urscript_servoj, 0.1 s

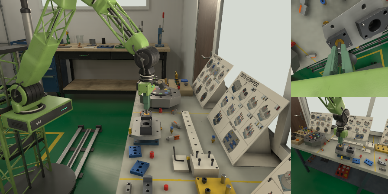R joints 0 32 105 1 43 -6, 808 4 121, -1 1 -100, 9 -100 -1, 11. Torso joints 580. Camera 1154 -875 535, -35 87 -35, 93 37 0
servoj([-0.0006, 0.5586, 1.8412, 0.0195, 0.7511, -0.1029])
rq_move(229)
set_torso([0.580])

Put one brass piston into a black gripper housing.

servoj([-0.0007, 0.5629, 1.8447, 0.0195, 0.7429, -0.1029])
rq_move(239)
